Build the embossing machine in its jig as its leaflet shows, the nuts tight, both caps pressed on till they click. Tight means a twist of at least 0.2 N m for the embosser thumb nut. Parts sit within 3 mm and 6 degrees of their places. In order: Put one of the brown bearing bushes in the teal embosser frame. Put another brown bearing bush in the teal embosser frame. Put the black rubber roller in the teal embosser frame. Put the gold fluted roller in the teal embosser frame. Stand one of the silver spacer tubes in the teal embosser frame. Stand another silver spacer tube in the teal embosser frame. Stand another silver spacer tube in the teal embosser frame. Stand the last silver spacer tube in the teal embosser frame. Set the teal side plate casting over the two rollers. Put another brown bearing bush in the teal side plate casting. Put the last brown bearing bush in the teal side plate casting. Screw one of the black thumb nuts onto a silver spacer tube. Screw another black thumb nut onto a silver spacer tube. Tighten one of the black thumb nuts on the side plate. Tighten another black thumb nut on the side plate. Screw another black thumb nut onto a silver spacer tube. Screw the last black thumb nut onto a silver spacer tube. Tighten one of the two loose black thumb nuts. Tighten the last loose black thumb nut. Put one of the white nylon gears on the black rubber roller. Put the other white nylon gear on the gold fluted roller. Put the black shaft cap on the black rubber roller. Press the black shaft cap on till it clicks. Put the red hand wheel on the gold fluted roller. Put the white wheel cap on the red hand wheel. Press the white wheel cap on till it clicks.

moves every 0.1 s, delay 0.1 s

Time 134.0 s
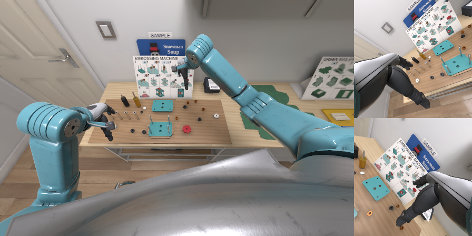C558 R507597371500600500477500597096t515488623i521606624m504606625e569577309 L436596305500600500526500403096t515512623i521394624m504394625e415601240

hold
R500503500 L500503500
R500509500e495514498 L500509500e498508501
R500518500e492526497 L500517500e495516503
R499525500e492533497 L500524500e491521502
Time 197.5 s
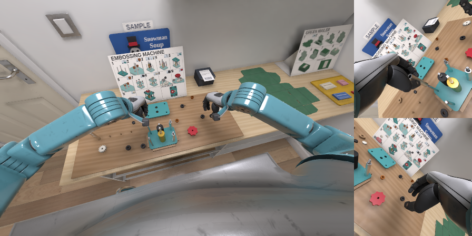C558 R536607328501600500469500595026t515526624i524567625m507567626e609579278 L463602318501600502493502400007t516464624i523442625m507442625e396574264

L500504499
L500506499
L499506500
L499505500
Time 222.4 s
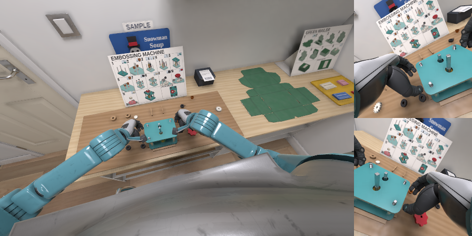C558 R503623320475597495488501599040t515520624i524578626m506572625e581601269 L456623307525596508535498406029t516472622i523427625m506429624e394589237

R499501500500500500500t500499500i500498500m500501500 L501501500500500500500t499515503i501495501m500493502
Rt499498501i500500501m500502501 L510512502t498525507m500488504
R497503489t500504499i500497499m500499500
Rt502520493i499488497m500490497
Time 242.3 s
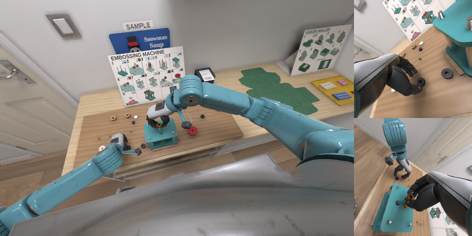C558 R481606310496600500401496513013t515533624i524561625m507562625e576578305 L435642299498600505548506412033t516476624i524428625m506428625e391589228

R500503498 L501506500t500499500i500501500m500501500
L501506500t500495499i500503499m500504499
R500502499 L500507500t499508502i500498501m500498501
R500503500 L500506500
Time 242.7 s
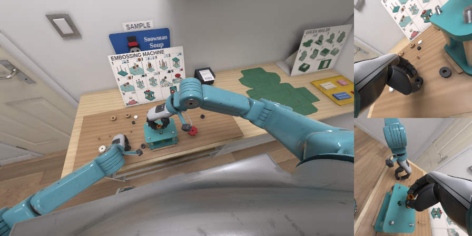C558 R481607309496600500401496513013t515533624i524561625m507562625e576579305 L435644299498600505548505412024t516470623i524431624m506431624e392590227

R500503500 L500506500
R500503500 L500504500t500503500
R500502500 L500502500
R500502500
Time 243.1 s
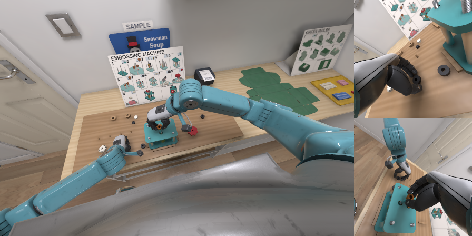C558 R480608309496600500401496513013t515533624i524561625m507562625e576579304 L435647299498600505548506412032t515477624i523429626m506429625e392590227

hold
hold
hold
R500506500
R500512500
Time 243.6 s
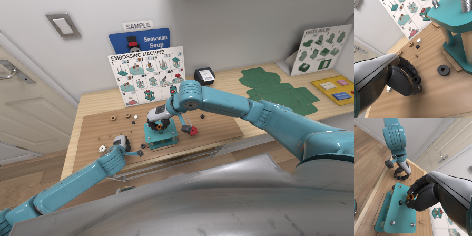C558 R480608309496600500401496513013t515533624i524561625m507562625e576580304 L435647299498600505548506412033t515477624i523429626m506429625e392590227

R500519501
R500522501
R500519500
R499513500
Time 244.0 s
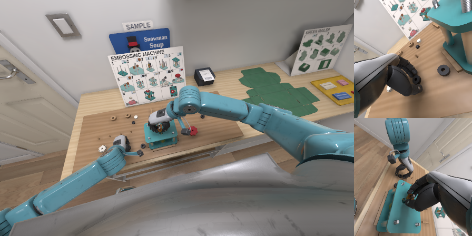C558 R480616310496600500401496513013t515533624i524561625m507562625e577582301 L435647299498600505548506412033t515477624i523429626m506429625e392590227

R499508499
R499504499t500513496i499494498m499494498
hold
R499501501
